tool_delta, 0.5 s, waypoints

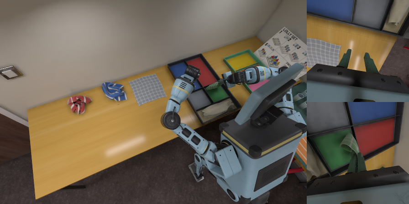R 559 997 709, -19 88 43, -36 -47 81, 3. L 254 931 579, 0 100 0, 39 0 -92, 40. Base. Camera 1943, 4 89 46, 100 -4 0

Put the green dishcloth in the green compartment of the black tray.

R501437530485500500497 L500500500500500500500 B500500500
